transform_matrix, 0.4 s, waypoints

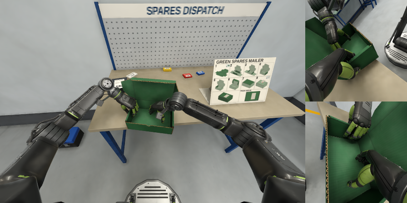R 475 -25 27, -1 0 -100, 70 71 -1, 80, tips 15 -1 124, 21 94 125, 4 94 125, -13 95 122, -27 93 108. L 491 132 35, 0 -4 -100, 22 97 -4, 3, tips 17 -41 122, 27 -60 125, 4 -59 125, -11 -57 120, -27 -57 109. Base. Head 0 45. Camera 105 0 533, 70 0 -71, 0 -100 0
right matrix: -0.712 0.702 -0.008 0.475 0.702 0.712 -0.004 -0.025 0.003 -0.008 -1.000 0.027; gripper: 0.080; thumb: 0.015 -0.001 0.124; index: 0.021 0.094 0.125; middle: 0.004 0.094 0.125; ring: -0.013 0.095 0.122; little: -0.027 0.093 0.108
left matrix: -0.975 0.224 -0.001 0.491 0.224 0.974 -0.036 0.132 -0.007 -0.036 -0.999 0.035; gripper: 0.003; thumb: 0.017 -0.041 0.122; index: 0.027 -0.060 0.125; middle: 0.004 -0.059 0.125; ring: -0.011 -0.057 0.120; little: -0.027 -0.057 0.109
base: 0.000 0.000 0.000
head: -0.001 0.787

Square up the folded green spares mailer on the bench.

right matrix: -0.711 0.703 -0.004 0.474 0.703 0.711 -0.002 -0.024 0.002 -0.005 -1.000 0.009; middle: 0.004 0.095 0.125; ring: -0.013 0.094 0.122; little: -0.028 0.096 0.107
left matrix: -0.974 0.225 -0.004 0.490 0.225 0.974 -0.036 0.132 -0.005 -0.036 -0.999 0.035; gripper: 0.001; thumb: 0.018 -0.078 0.100; index: 0.020 -0.036 0.113; middle: 0.005 -0.048 0.120; ring: -0.011 -0.052 0.117; little: -0.025 -0.056 0.109
head: -0.002 0.787
